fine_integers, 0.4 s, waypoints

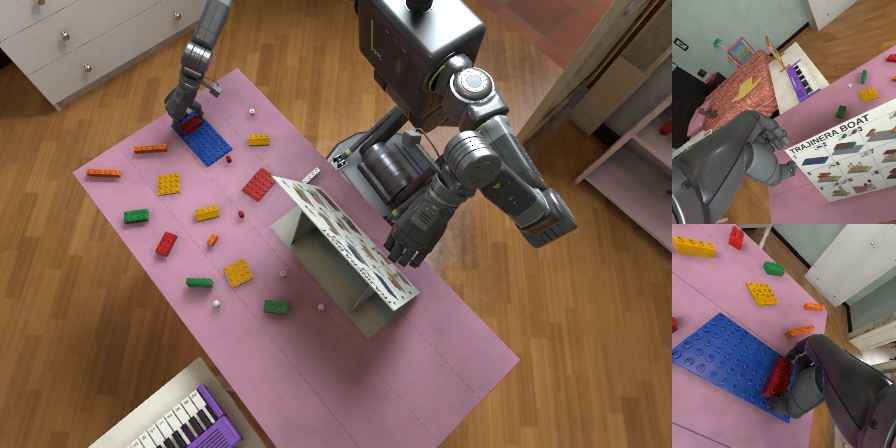R 575 -309 26, -2 0 -100, 99 16 -2, 38, tips 15 10 124, 14 82 125, 6 45 63, -10 43 56, -22 42 51. L 388 430 408, 0 -1 -100, -97 -25 0, 26, tips 15 -26 124, 21 -67 126, 4 -67 125, -12 -68 122, -28 -70 109. Base. Camera 670 587 1223, -22 -29 -93, -83 55 3
57493,-30857,2622,-20315,-23766,270,3835,1498,983,12417,1413,8165,12492,622,4471,6295,-1047,4329,5565,-2205,4159,5068,38802,42973,40823,24795,-19221,69,2587,1507,-2627,12437,2095,-6700,12561,412,-6728,12493,-1242,-6834,12160,-2760,-7020,10913,0,0,0

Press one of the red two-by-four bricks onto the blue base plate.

57212,-30914,2371,-20355,-23815,219,2335,1738,4482,11717,1833,4879,11740,624,4475,6290,-1069,4360,5541,-2137,4067,5134,38970,42916,40816,24797,-19224,43,2590,1514,-2637,12436,2093,-6709,12564,413,-6683,12541,-1246,-6900,12167,-2753,-7003,10911,2,0,0
